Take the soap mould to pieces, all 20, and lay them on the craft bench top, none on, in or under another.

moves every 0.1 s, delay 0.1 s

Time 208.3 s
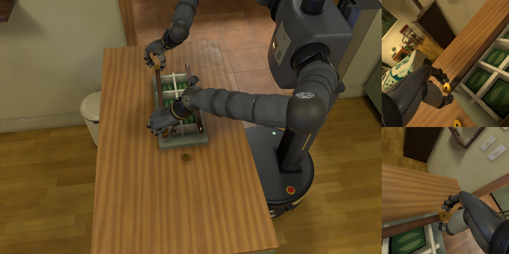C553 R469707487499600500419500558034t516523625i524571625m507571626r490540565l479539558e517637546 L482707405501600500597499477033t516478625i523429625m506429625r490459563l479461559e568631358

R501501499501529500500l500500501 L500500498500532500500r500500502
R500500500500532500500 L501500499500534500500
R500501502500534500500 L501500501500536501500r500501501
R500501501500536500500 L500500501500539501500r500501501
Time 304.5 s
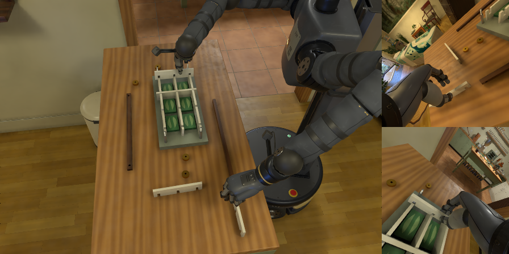C553 R493707481500600500486500599002t515538625i523555626m506556625r490541557l478541551e539653523 L538711348500600499599500513024t515473625i523434626m506434625r490460566l479461560e615607370

R500499501r500502499l500501499 L500499501500501500500t500503500i500497500m500497500
R500493501 L498495507500505500500t500505500i500495500m500495500
R501485501e502487500 L494490514500509500500m500496500
R501481501e504481500 L491488525500513500500
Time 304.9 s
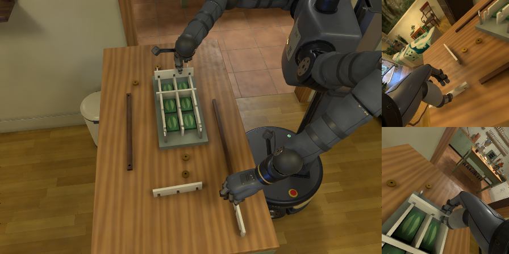C553 R493706482500600500486500599002t515538625i523555626m506556625r490543556l478542551e539653523 L538710349500600500600500510029t515475625i523431626m506431625r490460566l479461560e615607370

R501480502e503483499 L489489535500516500500
R499481504e503486502 L487491543500518500500
R497483509e503485507 L485493547500518500500
R496488517 L483494548501518500500
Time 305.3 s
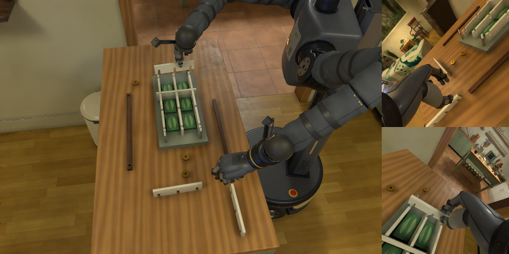C553 R493698482500600500486500599002t515538625i523555626m506556625r490543556l478542550e541645523 L533706363500600499599500486033t515478625i523429626m506429625r490460566l479461560e614605371

R496493524 L482494548501518500500e485501498
R494499528 L482495548500518500500e482501497
R493504529 L483496548500518500500e478501498
R493506529 L483497548501517500500e475501499
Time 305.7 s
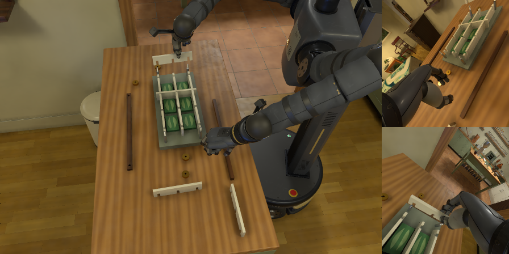C553 R491694492500600500486500599002t515538625i523555626m506556625r490543556l478542550e540641532 L525703385500600499591499459034t515478625i523429626m506429625r490460566l479461560e606604372

R493507528 L482497548501517500500e472502500
R494508527 L482497547501518501500e469503500
R495510527e501498520 L482498546501518501500e467505501
R495510527e503491517 L481499546501517500500
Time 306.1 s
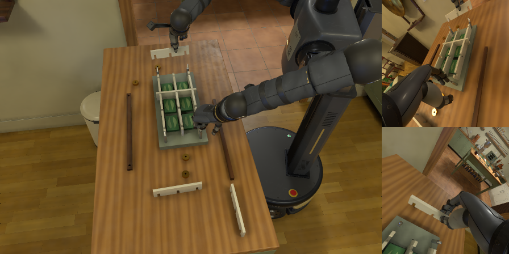C553 R488697505500600500486500599002t515538625i523555626m506556625r490543556l478542550e540642542 L517702406500600499577499436034t515478625i523429626m506429625r490460566l479461560e593604372

R496509526e505488515 L481500546501517500500
R496509526500501500500e504493516 L480499546501518501500
R496511525e502500516 L480498546501518501500
R496512524 L480498546501517500500
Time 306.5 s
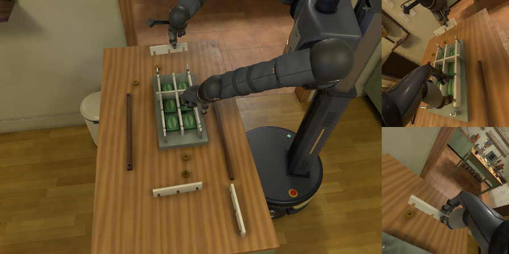C553 R486702516500600500486500599002t515538625i523555626m506556625r490544556l478542550e541639550 L509702427500600499556499417034t515478625i523429626m506429625r490460566l479461560e576607376

R495513524 L480500547501517500500e460514515
R495514524 L481503548501518501500e459521513
R496515523 L483507546501517501500e459528511
R496514518 L486512536501515501500e465528510
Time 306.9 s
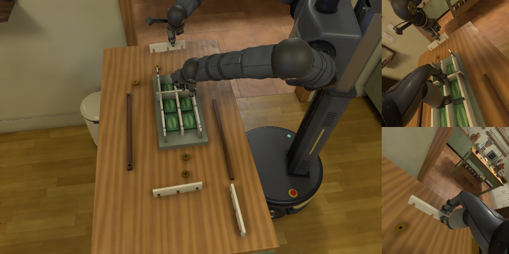C553 R483708527500600500487500599002t515538625i523555626m506556625r490544556l478542550e542641557 L500702448501600499532499405034t515478625i523429626m506429625r490460566l479461560e558613383

R497512513 L490514525501512500500e473523510
R499507506 L494509513501506500500e485513506
R500501501 L498503503e496505501
L501500499500500501500
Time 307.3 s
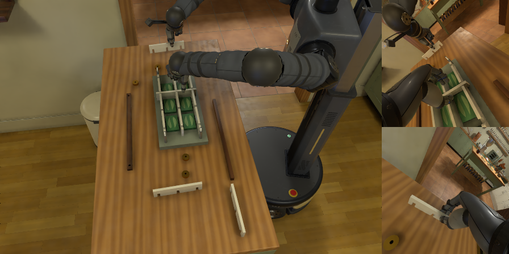C553 R482714533501600500487500599002t515538625i523555626m506556625r490544556l478542550e542643561 L496707460501600500515499401034t515478625i523429626m506429625r490460566l479461560e546622387

R501498499500500501500 L501500499
R500499500
hold
hold
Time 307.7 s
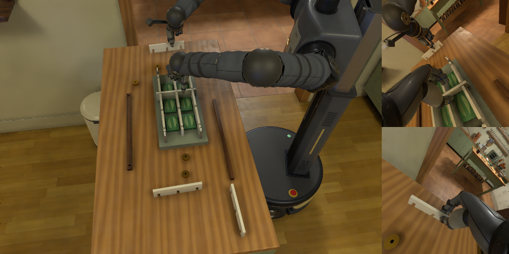C553 R482713533500600500487500599002t515538625i523555626m506556625r490544556l478542550e542643561 L496707460500600500514500401034t515478625i523429626m506429625r490460566l479461560e546622387

R501510500 L499511500t500493500i500507500m500505500
R501518500 L499521499
R499517500 L499520500t500493500i500507500m500505500
R498512500 L500512500t500494499i500507499m500505500
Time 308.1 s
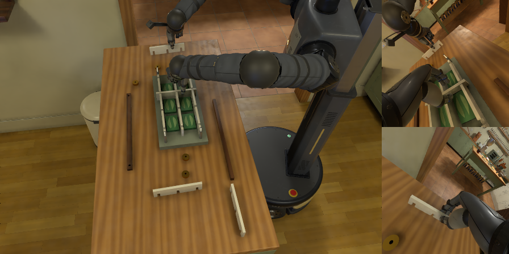C553 R482717533500600500486500599002t515538625i523555626m506556625r490544556l478542550e541645561 L495712460500600500514500401024t515473625i524434626m506433625r490460566l479461560e544624388

L502505500i500507499m500505500
R501501500 Lt500495500i500506500m500505500
Li500504500m500505500
Lt500497500i500505500m500505500
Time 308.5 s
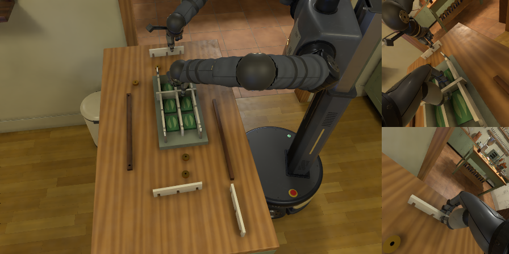C553 R482720533499600500487500599002t515538625i523555626m506556625r490544556l478542550e541647560 L496715460500600500514500401012t515467624i524442625m506439625r490460566l479461560e543626388

Lt500495500i500501500m500505500
Lt500495500m500505500
Lt500500499m500503500
Rt501513496i499493498m500494498 Lt501491497i499507498m499504498r500500499l500500499
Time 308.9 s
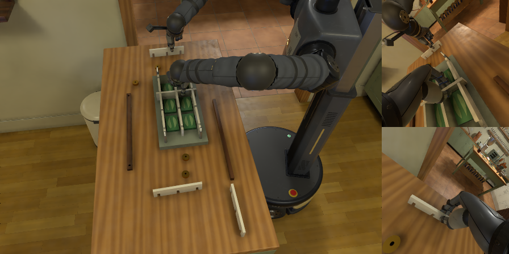C553 R482720533499600500487500599002t515538625i523555626m506556625r490544556l478542550e541647560 L496715460500600500515500401005t515464625i524443626m507444626r490460566l479461560e543626388

Rt499500500i500499500m500499500 L500500501t502483493i498511496m499508495r500500497l500500497
R499499500t500499500i500501500m500501500 L500498501t502477491i497513495m499511494l501500497
R499497500t500498500i499503500m500503500 L501495501r500500497
R500493500t500497499i500504499m500504499 L501494501r500500497l501499497
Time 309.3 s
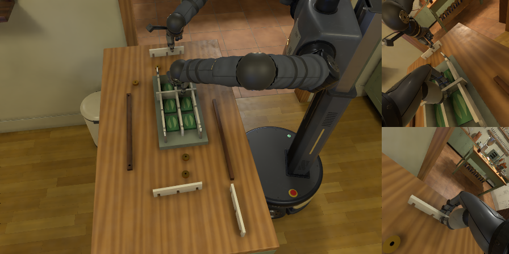C553 R482720533500600500487500599005t514536625i524556626m506557626r490544556l478542550e541647560 L496715460500600500515500401003t515463624i524445625m506445625r490460564l479461557e543625388

R501488500t501493499i500508499m500508499r500499502l500499501 L501494500t503478491
R501486500t501491499i500509499m500508500r500496504l501498505 L501493500r500500497l500500498
R501485501t501494500i500507500m500505501r500499504l500499504 L501492500r500500497l500500498
R500487501t500497500i500503500r500498504l501498504 L500491500
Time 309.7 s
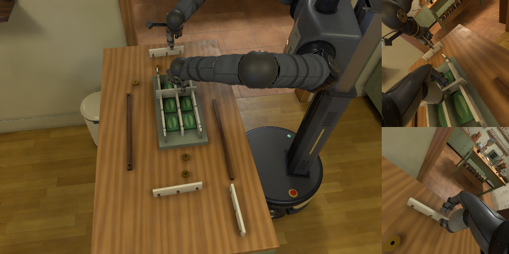C553 R482716533500600500487500599019t515530624i523564625m506565625r490542558l478541552e541645561 L496712460500600500515500401003t515463624i523445625m506445625r490460561l479460554e545624388

R499489500r500500506l501499504 L500489500
R500493500l501499504 L500490500r500499498l500499498
hold
Rr500500502
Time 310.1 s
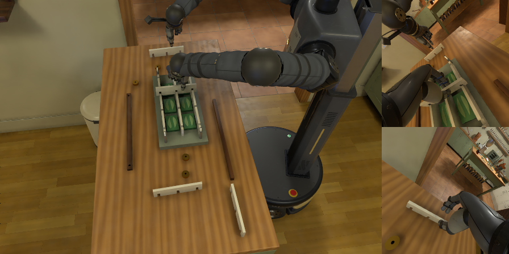C553 R482711533500600500487500599024t515527624i523567625m506566626r490540564l479539558e542642561 L496708460500600500515500401003t515463624i523445625m506445625r490460558l479460552e546622388

Rl500500501 Lr500499499l500499499
hold
R501496498500498500500t500492500i501508500m500509500 L501496501
R503488493500494500500t500488500i501512500m500512500 L502490501r499498499
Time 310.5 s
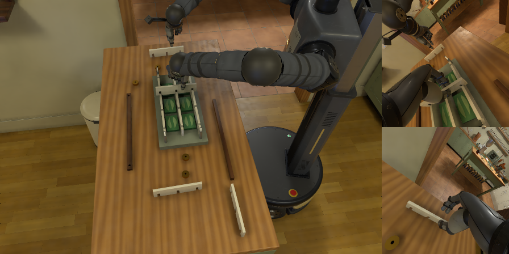C553 R482711533500600500487500599024t515527624i523567625m506566626r490540566l479539559e542642561 L496708460500600500515500401003t515463624i523445625m506445625r490459557l478459551e546622388

R503485492500489500500i500510500 L502484501e505497496
R503490494500486500500 L500481500e505500493
R503495495500484500500 L497478493500497500500e509498490
R502495496500483500500 L494477482500492500500
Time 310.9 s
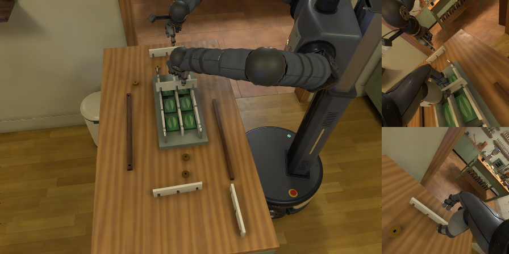C553 R483706530500600500472500596047t515516624i524578625m506578626r490540566l479539560e544639563 L496702460500600500514500401003t515463624i523445625m506445625r490457556l478459551e548620386

R502495496500483500500 L491479470500488500500
R503495494500483500500 L488483460500484500500
R503494493500484500500 L485490455500481500500
R502495494500484500500 L484496453500480500500
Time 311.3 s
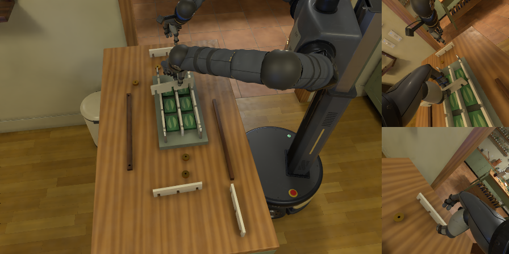C553 R484704528500600500448500585048t515515624i523578625m506578626r490540566l479539560e546636567 L492692448500600500532500405003t515463624i523445625m506445625r490457556l478458551e557617380

R502496495500484500500 L485499453499480500500e517500486
R502496494500483500500 L485500453499481500500e515500488
R502496494500483500500 L484501453500481500500e512499492
R502496494500484500500 L484503455499480500500e509498496
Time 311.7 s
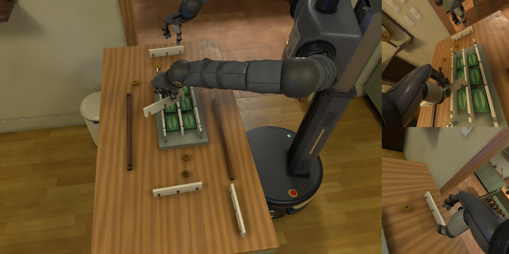C553 R484702526500600500428500569048t515515624i523578625m506578626r490540566l479539560e549634572 L485692427500600500559500419002t515463624i523445625m506445625r490457556l478458551e564617373

R502496494499484500500 L484504455499480500500e507496499
R502497494499483500500 L486504452499481500500e506495500
R502497494500483500500 L487506452499481500500
R502497494500484500500 L487508452499481501500
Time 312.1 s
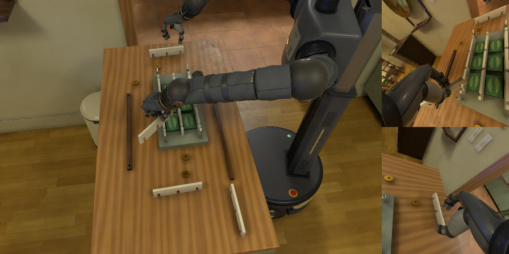C553 R485701523500600500413500549048t515515624i523578625m506578626r490540566l479539560e551633576 L478693406501600500581500441002t515463624i523445625m506445625r490457556l478458551e568616372

R503497494500484500500 L486509453499481501500
R503498495500483500500 L485509455500480500500
R502498495499483500500 L485510456500480500500
R502498495499484500500 L486513456499480500500t502478491
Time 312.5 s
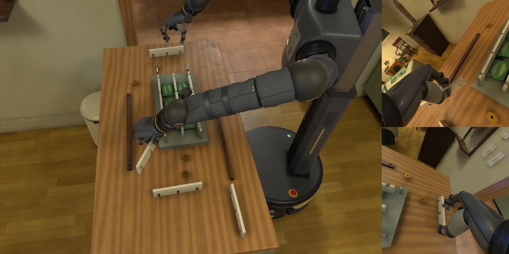C553 R486699520500600501403500525048t515515624i523578625m506578626r490540566l479539560e554634581 L472697385500600501595500467002t515463624i523445625m506445625r490457556l478459551e567617372

R503498494500484500500 L487518458499481500500
R502499492500483500500 L487524461499481500500
R502501493500485500500 L489527468499482500500
R501503497500488500500 L492528479499485501500
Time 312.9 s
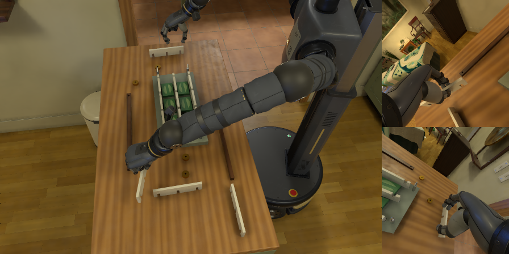C553 R487698517500600500400500499048t515515624i523578625m506578626r490540566l479539560e555635585 L466705366501600500600499497002t515463624i523445625m506445625r490457556l478459551e560621374

R501502499499491500500 L496522489499490501500
L499509497500495500500
hold
hold
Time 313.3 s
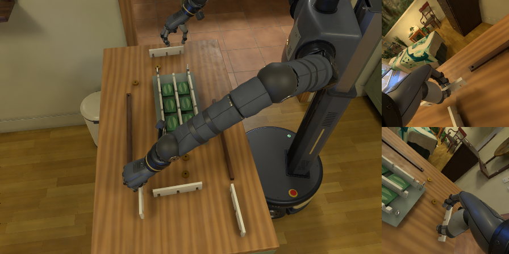C553 R488699516500600500401500485048t515515624i523578625m506578626r490540566l479539560e556637587 L464714359500600500599500513002t515463624i523445625m506445625r490457556l478459551e554624377

hold
L500509500
L500516500
L501515499499500500500e494507501
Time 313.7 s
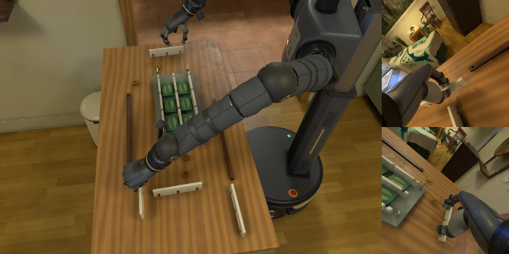C553 R488699516500600500401500486048t515515624i523578625m506578626r490540566l479539560e556637587 L464715360500600500599500513002t515463624i523445625m506445625r490457556l478459551e553625377

L500509499e495503503
L500504500i499511496m499510494e497502501
L500501500e499501500
hold
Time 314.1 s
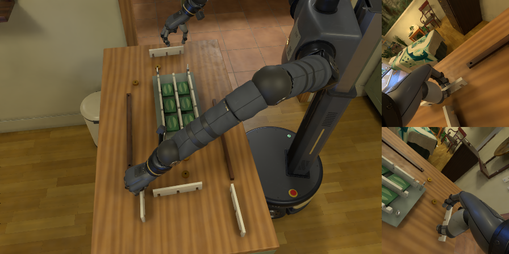C553 R488699516500600500401500486048t515515624i523578625m506578626r490540566l479539560e556637587 L464720359500600499599500513002t515463624i523445625m506445625r490457556l478459551e551627377

hold
L500499500t501484494i498507497m500508496
L500498500t500494498i499502499m500503499
L500497499t500501500i500499500m500499500
